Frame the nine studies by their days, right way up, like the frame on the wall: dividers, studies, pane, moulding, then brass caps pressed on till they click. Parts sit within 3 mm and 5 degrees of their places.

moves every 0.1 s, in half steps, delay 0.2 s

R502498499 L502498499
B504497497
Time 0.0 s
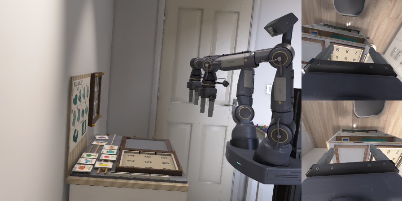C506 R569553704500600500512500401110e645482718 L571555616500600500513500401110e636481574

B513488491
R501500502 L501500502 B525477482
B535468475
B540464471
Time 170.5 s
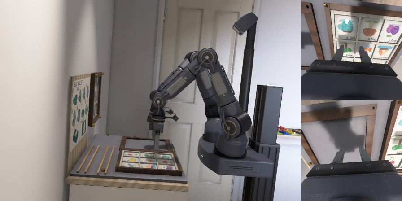C506 R514604690500600501501501400046e565488707 L517604636499600498502498400047e570488625

R521502610498500501500 L526502603
R521500610 L523506597503500501500
R521500610 L519520574
R521504607 L513536548
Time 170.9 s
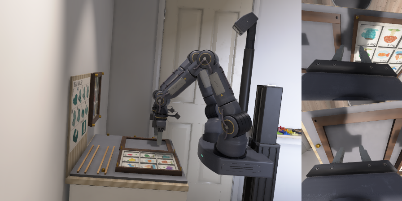C506 R518605713500600500501500400046e569487720 L521605657500600499501499400047e572490636

R517520582 L506542522
R512534558500500500500 L501536506
R506540527 L501520497
R502536508
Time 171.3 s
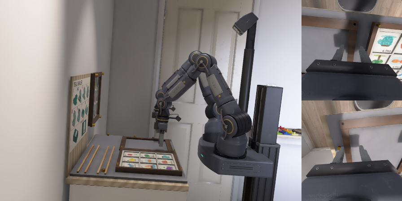C506 R522608736500600500501500400046e570488731 L523612669499600500502500400047e570495645

R503522498
hold
hold
R501498497
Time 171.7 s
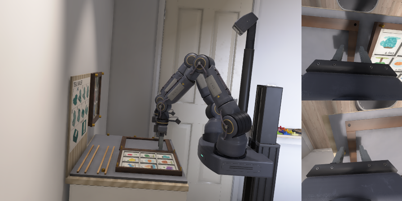C506 R522614738500600500502500400046e566491731 L523614669499600500502500400047e569496645

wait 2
R501498497
R502496495
hold
R500498496
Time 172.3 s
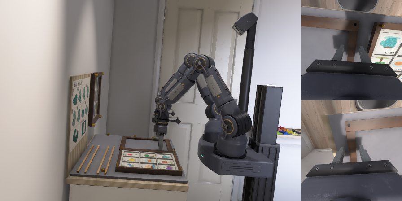C506 R522614738500600500501500400046e566491731 L523614669499600500502500400047e569496645

hold
hold
R503512501 L502514499502500499500
R503526501 L503528498
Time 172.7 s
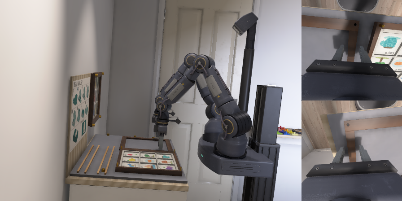C506 R522614737500600500501500400046e566491731 L523614669499600500502500400047e569496645

R502530499 L501530497
R503524498 L501524497
R503512498
L503504498500500500500
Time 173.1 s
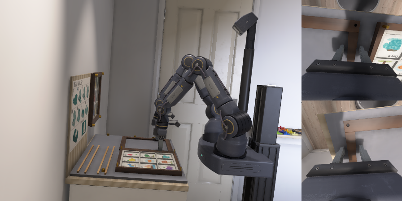C506 R522619738500600500501500400046e563493731 L523619669500600500502500400047e566498646

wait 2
R502498499500500500460 L502498499500500500460
R502498499500500500460 L502498499500500500460
R501498497500500500460 L502498499500500500460
R501498497500500500460
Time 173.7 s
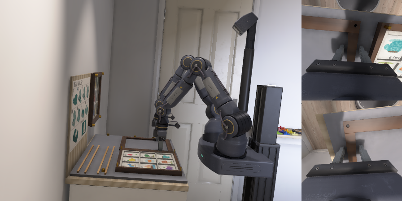C506 R522620738500600500501500400046e561494731 L524620669500600500502500400047e566499647

R502498499500500500471 L501498497500500500466
hold
hold
hold
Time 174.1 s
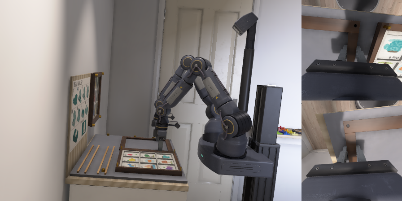C506 R522620738500600500501500400027e561494731 L524620669500600500502500400027e566499647

L502498499
R503492496 L502492499
R503486496 L502486499
R501474497 L502474499
R501462497 L502462499
R501446493 L502446495
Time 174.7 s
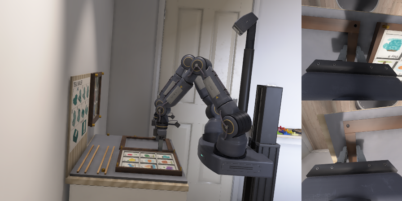C506 R522618738500600500501500400027e562493731 L524619669501600500502500400027e566498647

R502438483 L503438485
R502452455 L503452457
R504474425 L503474427
R503492404e501490456 L503492407e502478446
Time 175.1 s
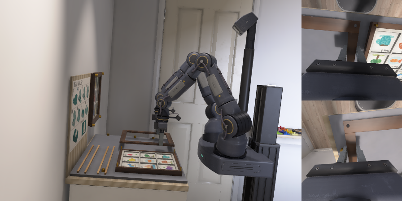C506 R522608736500600500501500400027e570489731 L524608667500600500502500400027e571493643

R503496395499500503500 L502496398e501480444
R504498397 L505498399501500502500
R504498397 L505498399
R504498397 L505500399
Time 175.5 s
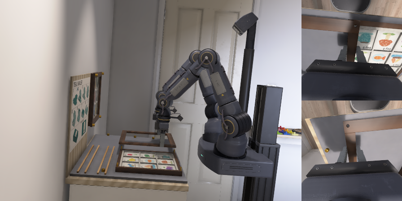C506 R523606716500600500501500400027e571486723 L524606647500600500502500400027e572488632

R503498395 L504500397
R503498395 L504500397
R503498395 L504498397
R504498397497498504500 L505498399
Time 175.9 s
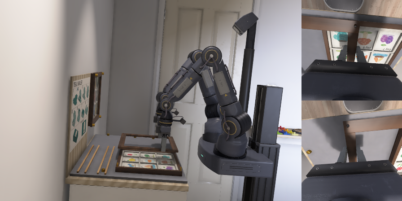C506 R523606695500600501501501400027e570486712 L525606626499600500501500400027e573486619

R505498394 L504498397
R503498395 L504500397500498500500
R504498397499498503500 L503500400
R504500401 L502500402
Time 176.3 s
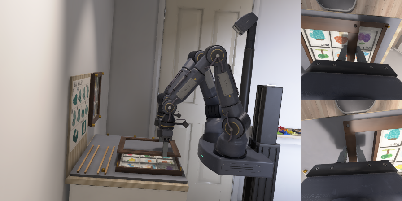C506 R524606671500600500501500400027e568488697 L526606602499600500501500400027e574485603

R504502408 L503502411
R503506436 L502506439
R502510467 L503510469501498502500
R501508490 L501508493
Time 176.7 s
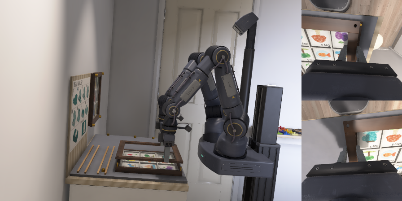C506 R525607653499600501501501400027e568491685 L526607584499600500501501400027e574486595

L500502500
hold
L500498504500498500500
hold
L500498504
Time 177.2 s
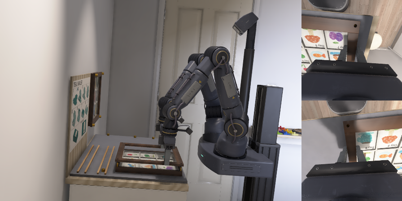C506 R525608651499600500501500400027e568492684 L526608582499600500501500400027e573487594

hold
R499498503499498503500 L501500506501498502500
R498500505 L502502508
R498504505499498503500 L502506508
R500508504 L501510506501498502500
R499510503 L501510506
R499508503 L503510505
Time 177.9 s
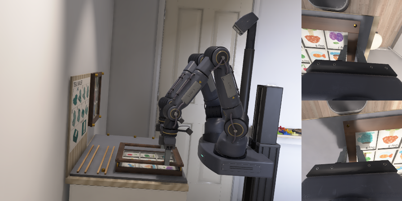C506 R525609652498600501501501400027e567492683 L527609583498600500502500400027e572487594

R499508503 L503510505500498500500
R501508502 L502510503
R501510502 L500510504
R501510502 L500510504
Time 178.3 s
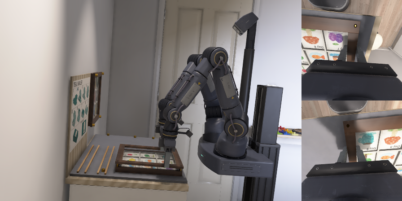C506 R525612652498600501502501400027e566493682 L527612583498600500502500400027e570488594

R501508502 L501510506
R501508502 L502510503
hold
hold
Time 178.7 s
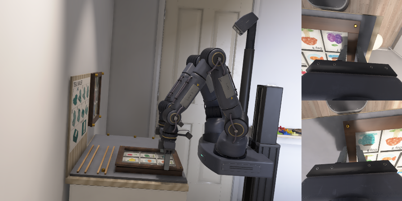C506 R525614652498600500501500400027e565494682 L527614583498600500502500400027e569489594

hold
R499500503499498503515 L500502504501498502515
hold
hold
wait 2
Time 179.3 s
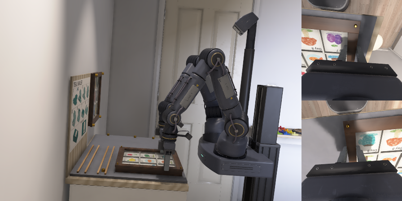C506 R525614652498600500502500400027e565495681 L527614583498600500502500400027e568489594

hold
R502490503 L504490503
R502476503 L504474503
R502454503 L503460501e530482508
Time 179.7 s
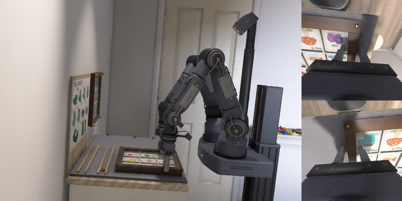C506 R525614652497600500502500400042e565494682 L526615583498600501503501400042e568489594

R502434503 L500452500
R502440503 L480454502500500504488
R501466502 L449460499499500510500
L417474496499500514500
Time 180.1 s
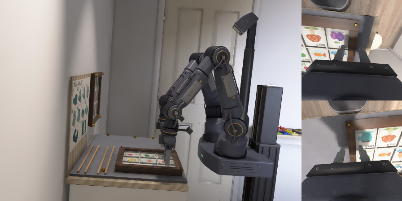C506 R525603652497600500502500400042e571490687 L525606583496600501503501400042e575486595

L399490495498500517500
L390500495500500521500
L388502496501500522500
L387500495499500523500
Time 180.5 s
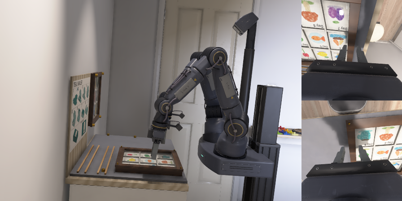C506 R525602652497600500502500400042e571489687 L505603582485599500503500400030e568489595

L387500495499500523500
L385500496499500523500
L388500496498500522500
L390500495498500522500
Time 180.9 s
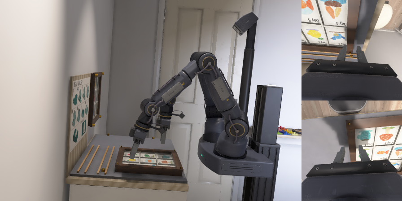C506 R525602652497600500502500400042e571489687 L485603580472596500503501400030e560494595

L392502496500500521500
L415508495501500518500
L448516497500500512500
L477514499499500507500
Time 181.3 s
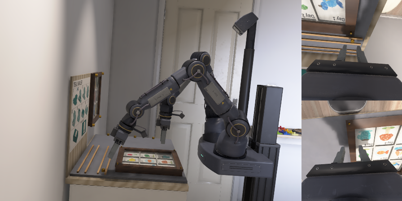C506 R525602652497600500502500400042e571489687 L462604579459591500503501400030e549503594

L494506501
hold
hold
L501498502
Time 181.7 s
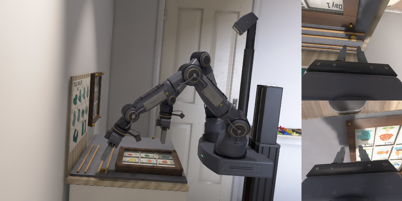C506 R525602652497600500502500400042e571489687 L457607579455589499503501400030e545508593

hold
hold
R503500505
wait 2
R501498502
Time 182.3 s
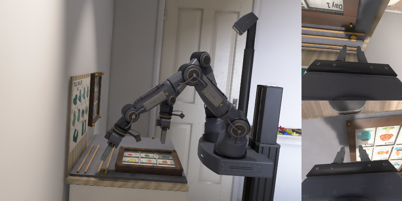C506 R525602652497600500502500400042e571489687 L457607579455589499503501400030e545508593

hold
L503500501
L503514501
L503534501499500498500
L503546501
L503544501
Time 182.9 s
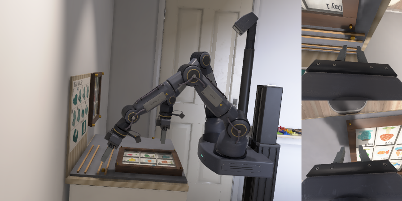C506 R525602652497600500502500400042e571489687 L457610578456590499503500400030e544510593

L503532501
L503520501500502500500
L503510501
hold
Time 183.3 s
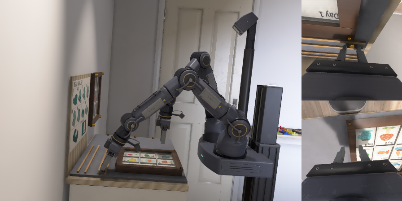C506 R525602652497600500502500400042e571489687 L457618578456590499502500400030e541513592

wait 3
L502496503
L501496506
hold
hold
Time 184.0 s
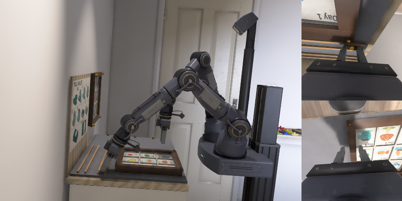C506 R525602652497600500502500400042e571489687 L457618578456590500502500400030e541514591

hold
L503498501500500500470
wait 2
L501498502
hold
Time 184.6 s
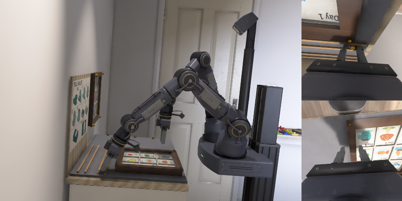C506 R525602652497600500502500400042e571489687 L457618579456590500502500400030e541514591

hold
L501492502
L501478502
L501462502
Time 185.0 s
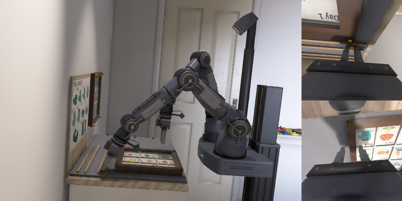C506 R525602652497600500502500400042e571489687 L457618579456590500502500400015e541514591

L503456501
L505450502e516476516
L511438503e523468517
L526438506e534460511
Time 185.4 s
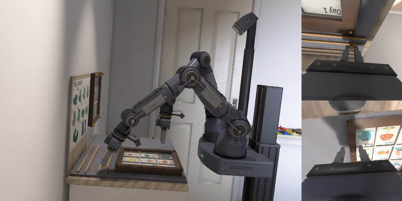C506 R525602652497600500502500400042e571489687 L457610579456590500502500400015e544509593

L554458506e543454503
L569484509e543458499
L566496507497498499500e536466498
L545498507e524480498
